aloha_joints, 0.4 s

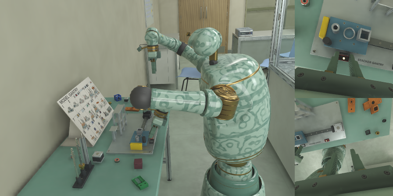R joints 127 59 -80 110 -128 149 -5, 441 -291 298, 0 1 -100, 1 -100 -1, 36. L joints 116 15 -114 128 -143 91 92, 430 44 52, 41 1 -91, 1 -100 0, 27. Torso joints 214. Base. Camera 234 1140 704, 17 -91 -37, -99 -15 -8
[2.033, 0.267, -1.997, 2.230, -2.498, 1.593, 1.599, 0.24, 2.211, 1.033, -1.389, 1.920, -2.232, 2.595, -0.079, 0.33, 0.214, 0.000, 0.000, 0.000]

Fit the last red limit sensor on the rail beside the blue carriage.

[2.024, 0.264, -2.003, 2.227, -2.510, 1.591, 1.605, 0.16, 2.211, 1.033, -1.389, 1.920, -2.232, 2.594, -0.079, 0.33, 0.214, 0.000, 0.000, 0.000]
